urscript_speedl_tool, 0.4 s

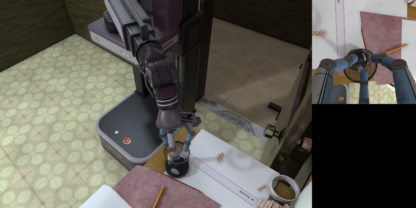R 24 639 400, 16 90 -41, -94 1 -34, 31, tips 0 -23 147, 20 12 147, -20 12 147. Camera 758, -5 73 68, 100 7 0

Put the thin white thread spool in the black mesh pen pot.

speedl(in_tool([0.018, -0.001, -0.039, 0.00, 0.00, 0.00]), a=5)
rq_move(199)
set_thumb([0.000, 0.000, 0.000])
set_index([0.000, 0.000, 0.000])
set_middle([0.000, 0.000, 0.000])
